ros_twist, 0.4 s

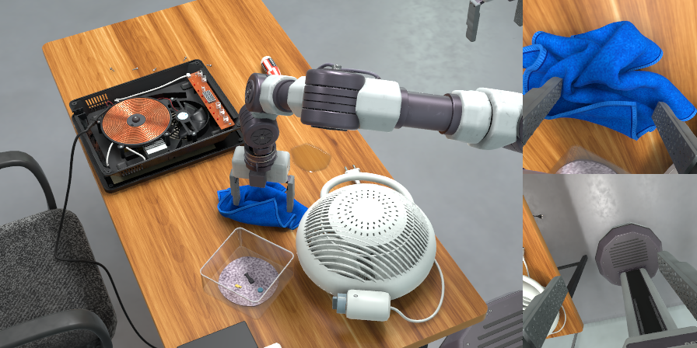R 371 69 1063, 0 0 -100, 0 -100 0, 104. L 366 597 785, 0 0 -100, -57 -82 0, 104. Camera -767 1029 2171, 64 -24 -73, -40 -92 -4

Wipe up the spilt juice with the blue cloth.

right_twist: {linear: {x: 0.000, y: 0.000, z: 0.000}, angular: {x: 0.00, y: 0.00, z: 0.00}}
right_gripper: {position: 0.104}
left_twist: {linear: {x: -0.002, y: 0.000, z: -0.024}, angular: {x: 0.00, y: 0.00, z: 0.00}}
left_gripper: {position: 0.104}
